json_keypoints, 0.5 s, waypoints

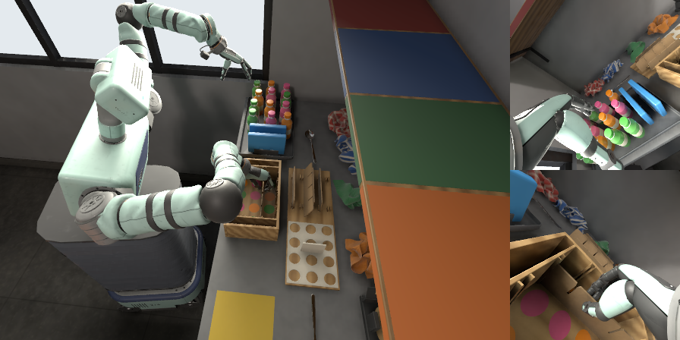R 523 -19 847, 13 -3 -99, 97 -18 14, 12, tips 13 28 104, 17 51 106, 4 52 105. L 446 341 1051, 0 0 -100, -100 0 0, 81, tips 13 10 103, 18 -89 104, 3 -90 105. Base. Camera 455 -589 1645, 5 63 -77, 100 -6 1
{"right": {"points": [507.5, -15.4, 965.7, 508.0, -16.4, 844.7, 538.7, -22.1, 849.0], "thumb": [12.7, 27.6, 104.2], "index": [17.5, 51.5, 105.6], "middle": [3.8, 51.9, 105.4]}, "left": {"points": [446.2, 341.6, 1171.5, 395.6, 341.2, 1051.6, 496.2, 341.4, 1051.4], "thumb": [12.7, 10.3, 103.3], "index": [17.8, -89.0, 104.3], "middle": [3.5, -89.5, 105.2]}, "base": [0.0, 0.0, 0.000]}

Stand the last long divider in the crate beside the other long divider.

{"right": {"points": [527.1, -3.8, 1009.4, 529.4, -5.0, 888.4, 560.0, -10.8, 893.1], "thumb": [12.8, 27.3, 104.3], "index": [17.4, 51.5, 105.6], "middle": [3.8, 51.8, 105.4]}, "left": {"points": [445.7, 341.4, 1171.6, 395.3, 341.2, 1051.7, 495.9, 341.3, 1051.6]}}
